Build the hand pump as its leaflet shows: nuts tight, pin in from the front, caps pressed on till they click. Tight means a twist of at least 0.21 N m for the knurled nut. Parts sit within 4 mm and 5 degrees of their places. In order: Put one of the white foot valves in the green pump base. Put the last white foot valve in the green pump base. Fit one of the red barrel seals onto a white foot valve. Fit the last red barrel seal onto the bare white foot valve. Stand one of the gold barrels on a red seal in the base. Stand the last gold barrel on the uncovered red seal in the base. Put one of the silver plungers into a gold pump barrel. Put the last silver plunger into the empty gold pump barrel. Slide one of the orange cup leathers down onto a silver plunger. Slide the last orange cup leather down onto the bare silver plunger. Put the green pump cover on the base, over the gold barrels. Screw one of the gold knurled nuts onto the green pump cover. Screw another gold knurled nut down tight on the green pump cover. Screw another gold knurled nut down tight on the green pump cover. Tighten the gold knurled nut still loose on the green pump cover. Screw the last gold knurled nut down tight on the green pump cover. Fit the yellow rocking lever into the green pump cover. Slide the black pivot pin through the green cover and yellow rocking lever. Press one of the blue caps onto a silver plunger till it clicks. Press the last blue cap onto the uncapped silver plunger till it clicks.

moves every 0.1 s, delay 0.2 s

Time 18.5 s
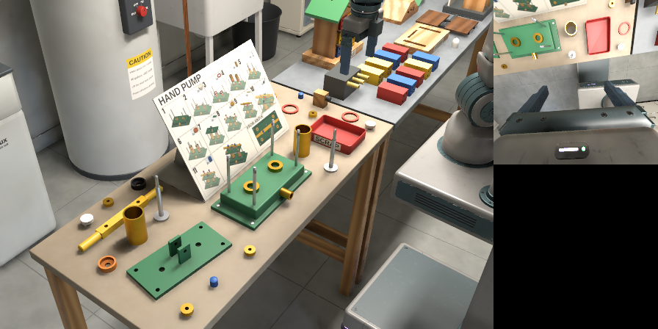C538 R563658553500600500564500576110e651587553

hold
B500500502
B500500507
B499500515
B499500523
B499500530
B499500537
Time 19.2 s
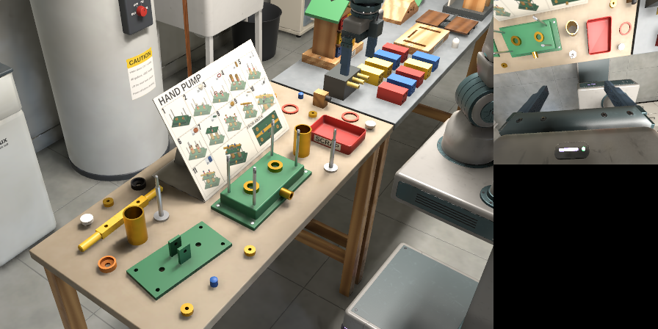C538 R563658551500600500562500578110e651587553

B499500544
R500500499 B498500550
R500500499 B498500555
B498500561
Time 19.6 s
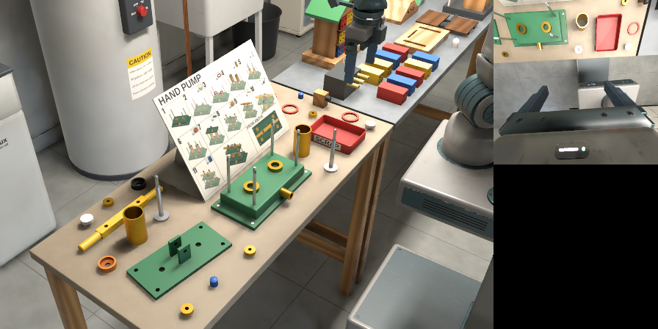C538 R564658538500600500552500586110e650587551

B498500567
B498500572
B497500576
B497500579
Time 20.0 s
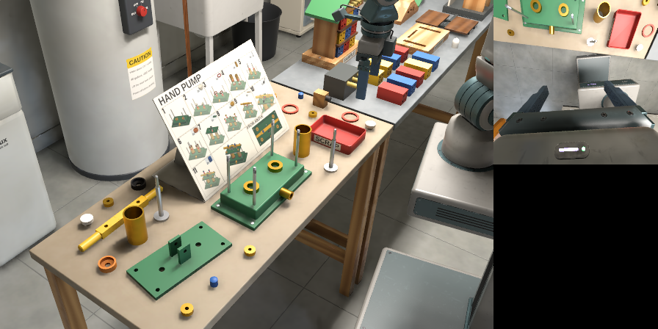C538 R566658522500600500537500593110e649587549

B497500583
B497500585
R500500500 B497500588
B497500589
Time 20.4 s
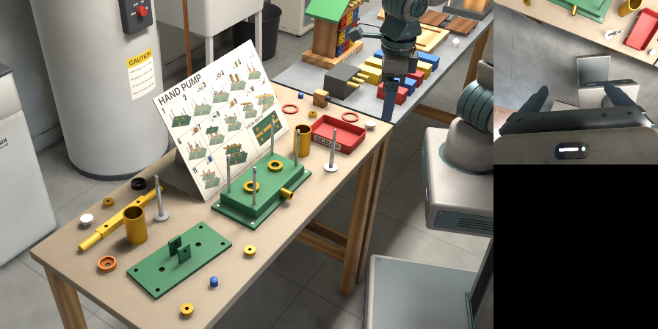C538 R574658501500600500515500599110e649587546

B497500590
B497500590
B497500589
B497500588
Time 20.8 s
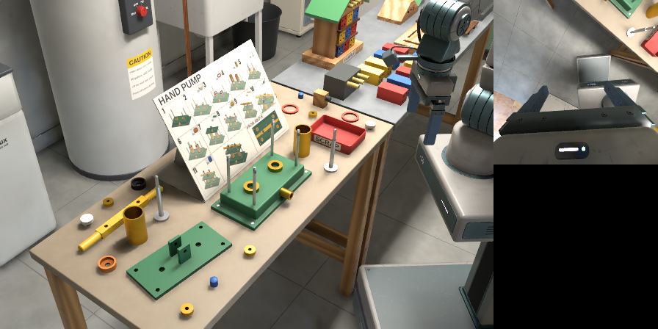C538 R591658478500600500487500599110e650587542

B497500586
B497500584
B497500581
B497500578
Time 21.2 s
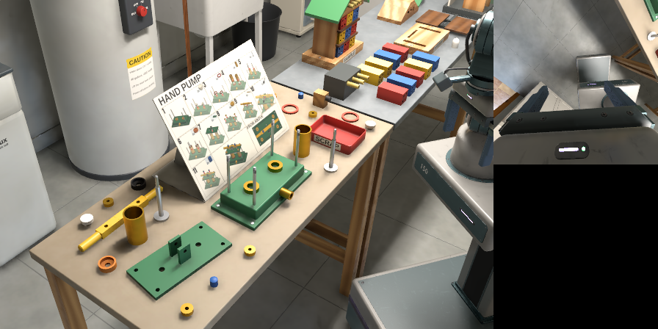C538 R610658462500600500463500593110e651587539

B497500573
B498500568
B498500562
B498500557
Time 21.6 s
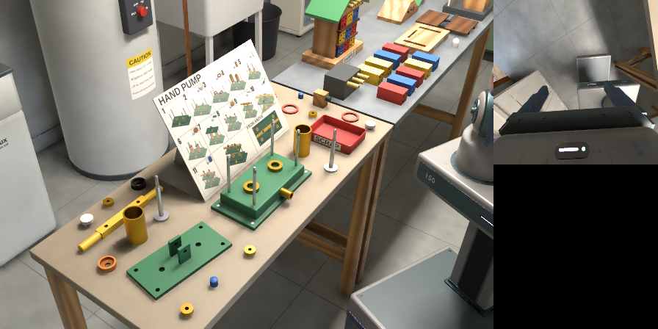C538 R629658453500600500444500583110e653587537

B498500551
B498500545
R499500500 B499500537
B499500530
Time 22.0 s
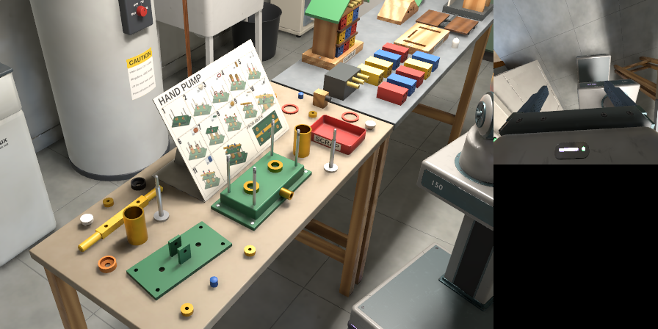C538 R642658449500600500433500575110e654587536

B499500523
B499500516
R499500501 B500500508
R499500500 B502500502
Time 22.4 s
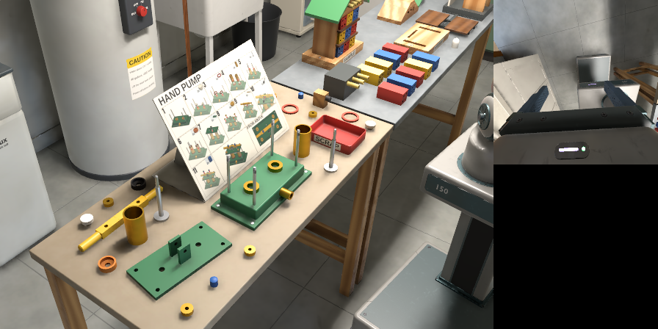C538 R650658448500600500427500568110e655587535

B509500500
B519500500
B530500499
B540500499
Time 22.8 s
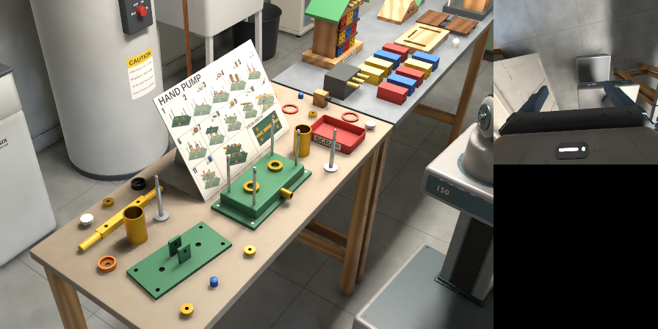C538 R650658447500600500427500568110e653587532

B549500499
B557500499
B563500500
B567500500
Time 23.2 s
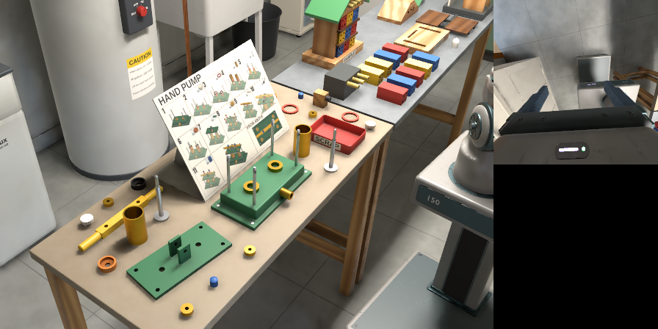C538 R636658431500600500427500568110e640587518

B570500501
B571500501
B571500501
B569500501
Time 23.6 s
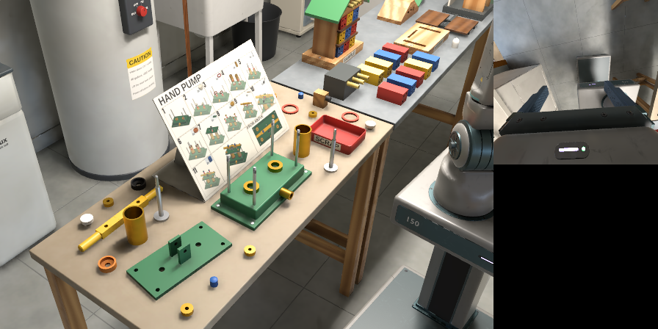C538 R616658410500600500427500568110e620587497

B565500501
B559500501
B553500501
B545500501
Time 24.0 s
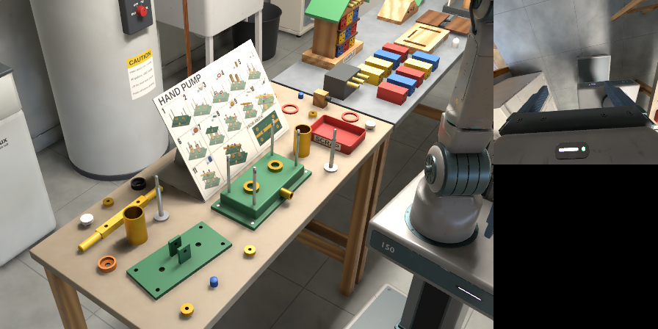C538 R600658392500600500426500568110e602587477

B537500501
B527500500
B516500500
hold
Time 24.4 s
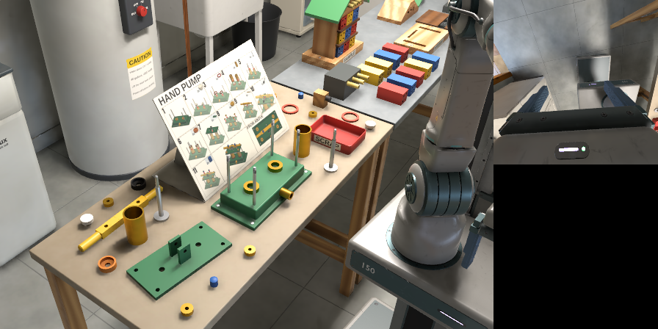C538 R587658378500600500426500567110e591587465

B500500496
B500500489
B501500481
B502500473
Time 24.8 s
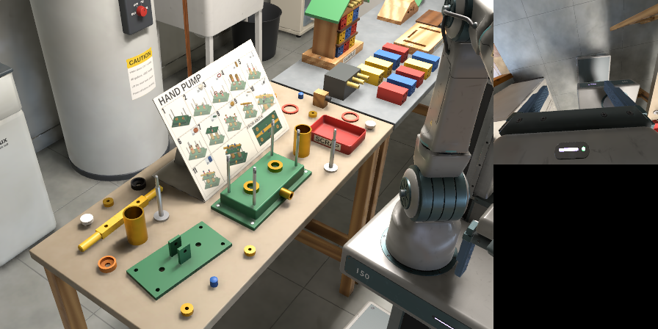C538 R586658377500600500427500568110e590587464

R499500501 B502500466
B503500458
B504500452
B504500446
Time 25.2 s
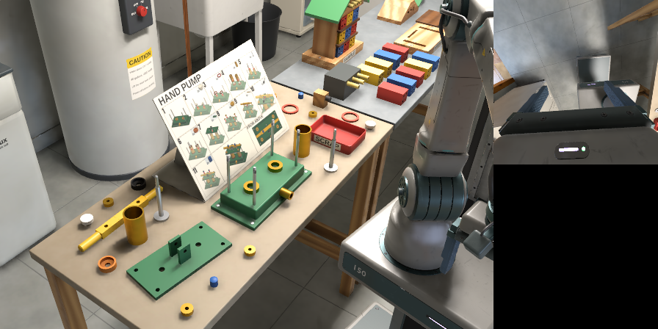C538 R577658378500600500432500574110e588587465

B504500441
B504499436
R499500500 B505499431
B505499426
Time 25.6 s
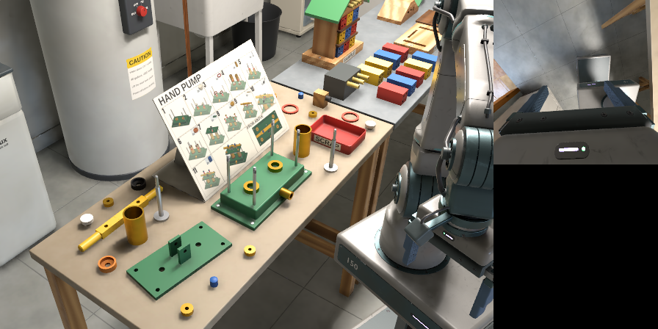C538 R559658383500600500447500585110e586587466

B506499422
B506499418
B506499415
B506499413
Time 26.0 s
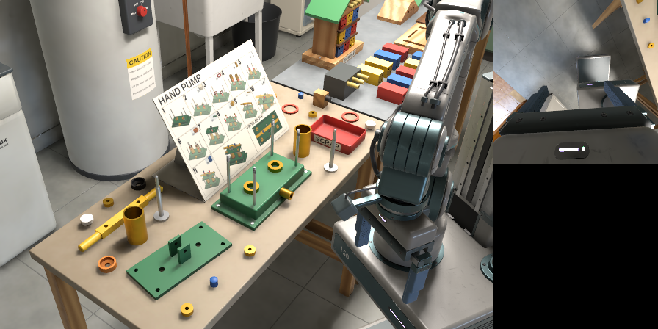C538 R538658393500600500467500594110e583587468

B506499412
B506499412
B506499411
B506499411
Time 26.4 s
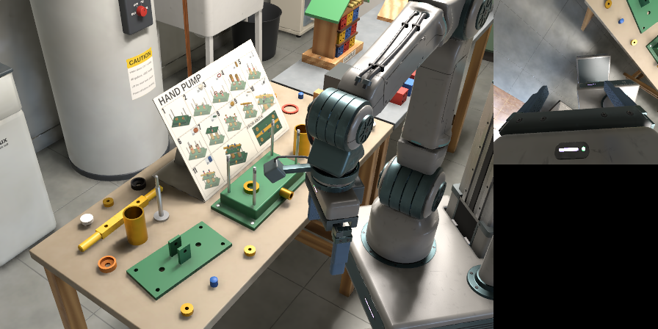C538 R521658407500600500488500599110e581587470

B506499412
B506499414
B505499417
B505499420
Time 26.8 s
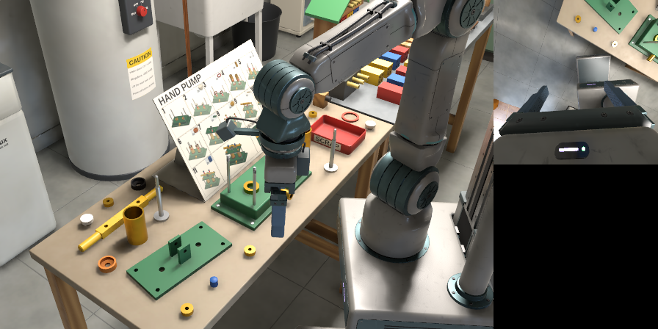C538 R503658430500600500517500599110e579587474

B505499423
B505499427
B505499432
B504499437
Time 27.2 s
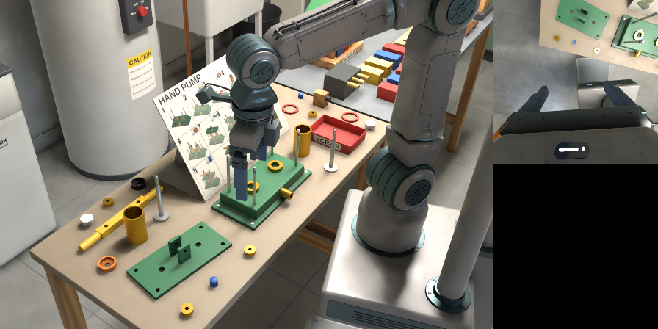C538 R495658449500600500536500593110e578587477

B504499443
B503499449
B503499455
B502499461
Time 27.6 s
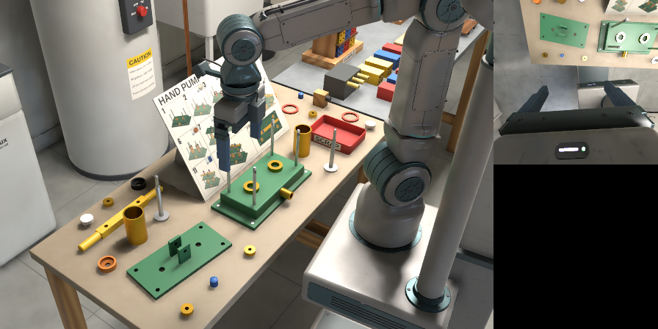C538 R491658469500600500553500585110e578587480

B502499468
R500500499 B501499475
B501499482
B501499489
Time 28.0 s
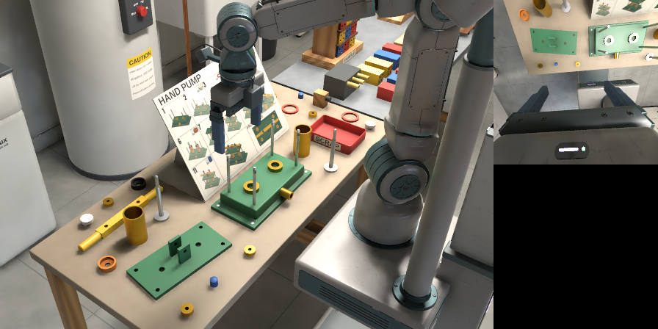C538 R491658479500600500561500579110e578587481

hold
hold
hold
hold
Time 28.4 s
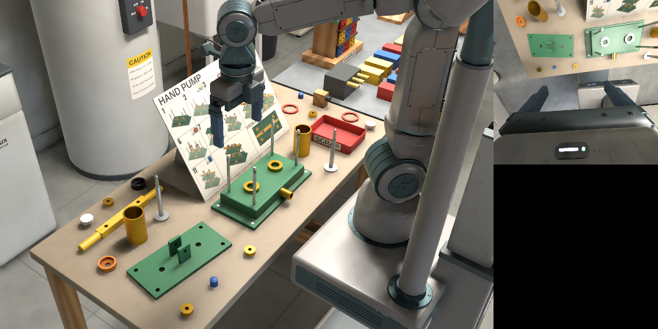C538 R491658481500600500563500578110e578587482

hold
R490505500500504500460 B500500500
R478511500500509500460
R464518501500513500460
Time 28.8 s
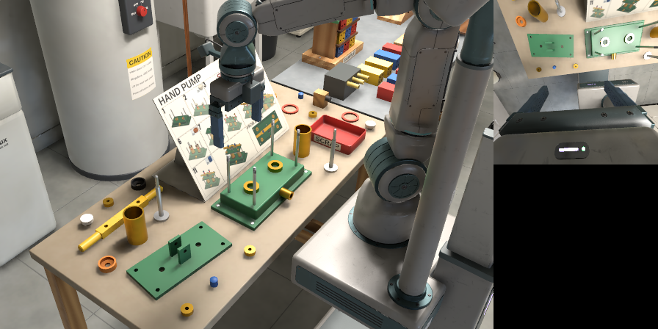C538 R491658480500600500563500577110e577587482

R455523501500516500485
R452526501500518500500
R451526501500518500500
R452525501500518501500
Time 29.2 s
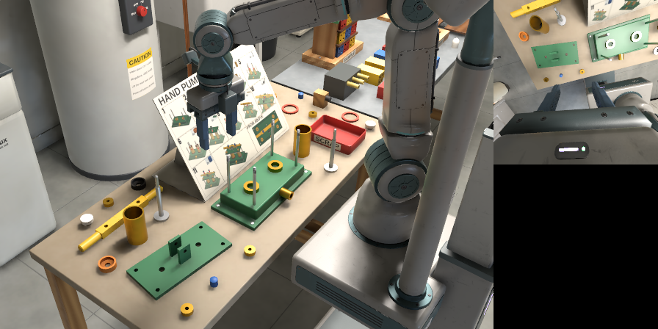C538 R475666481501600500577499563062e558589480

R451525501500518501500
R451526501500518501500
R451526501500518501500
R453526502500518501500
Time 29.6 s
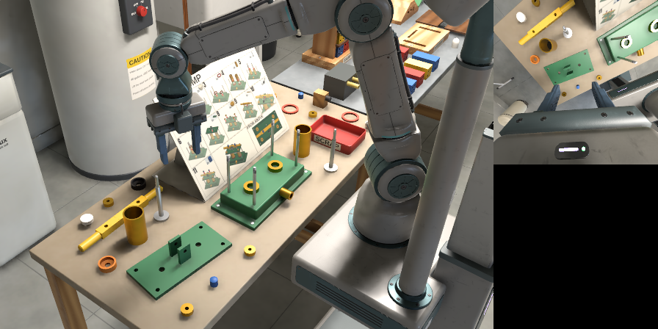C538 R455677481501600500591499541062e537595479

R453526504500519500500
R453528507500519500500
R455530508500519501500
R457531511500518501500
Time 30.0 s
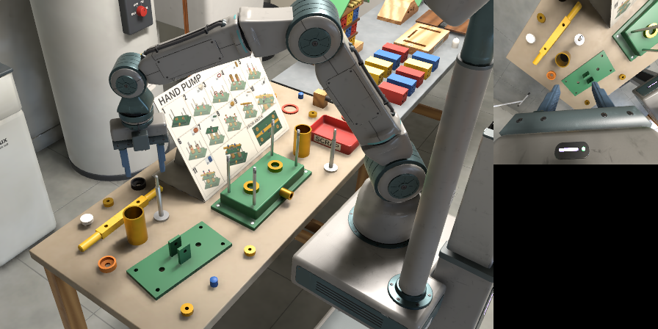C538 R436688482501600500599499516062e517607478

R459531513500518501500
R461534515500519501500
R463535517500519501500
R464536519500518501500
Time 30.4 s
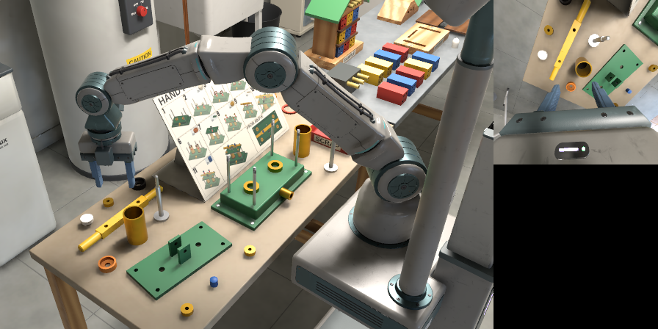C538 R418701487501600500599499489062e501623479

R465537520500518501500
R468535519500517501500
R473531516500514501500
R480523512500510500500
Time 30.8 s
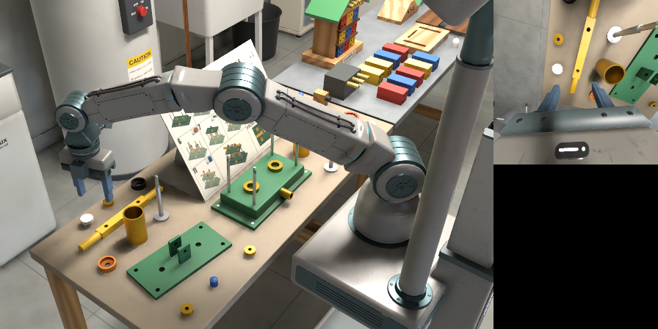C538 R402718496501600499592499461062e488645484

R486516509500507500500
R493507505500504501500
R498502502
hold
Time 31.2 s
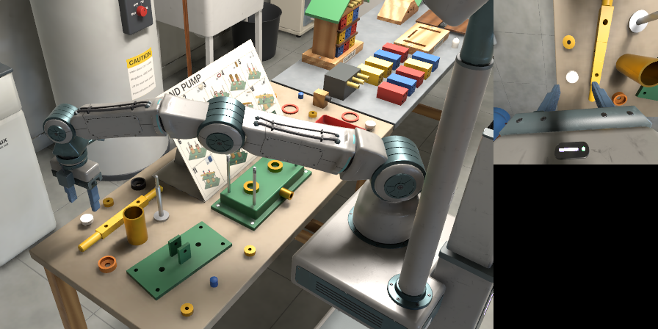C538 R396725499501600499587499451062e482661488

hold
hold
hold
hold
